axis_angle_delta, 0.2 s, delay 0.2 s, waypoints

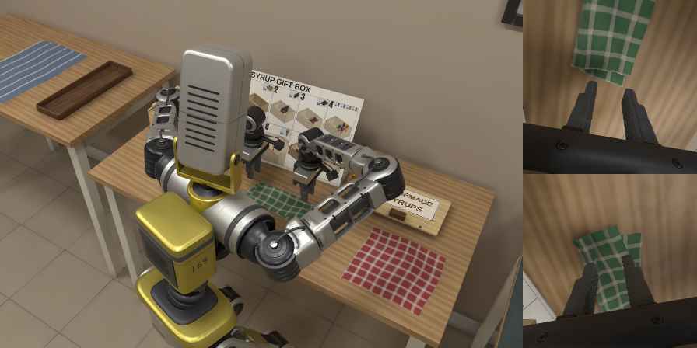R 394 1 100, 1 0 -100, -97 -25 -1, 30. L 344 188 99, 1 0 -100, -97 -24 -1, 30. Base. Camera -434 -689 1150, 50 54 -67, 73 -68 0

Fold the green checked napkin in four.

right position: -0.7 -0.2 0.3; rotation: -0.42 0.79 0.44 0.8; gripper: 2.9
left position: -0.6 -0.2 0.3; rotation: -0.77 0.10 -0.63 0.2; gripper: 4.0
base: 0.0 0.0 0.0
